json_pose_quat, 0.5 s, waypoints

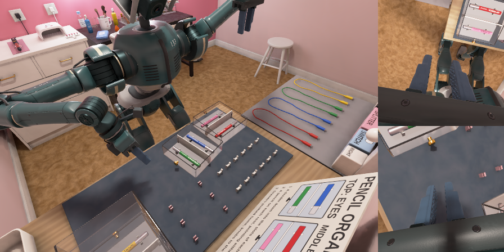R 390 -276 109, 37 32 -87, 93 -12 36, 14. L 323 235 355, 0 0 -100, 0 -100 0, 28. Base. Camera 761 -393 599, -56 45 -70, 65 76 -3
{"right": {"position": [0.390, -0.276, 0.109], "rotation": [0.013, 0.703, 0.664, 0.254], "gripper": 0.014}, "left": {"position": [0.323, 0.235, 0.355], "rotation": [0.001, 1.000, 0.000, -0.001], "gripper": 0.028}, "base": [0.000, 0.000, 0.000]}

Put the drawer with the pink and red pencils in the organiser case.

{"right": {"position": [0.349, -0.088, 0.109], "rotation": [-0.056, 0.702, 0.684, 0.188]}}
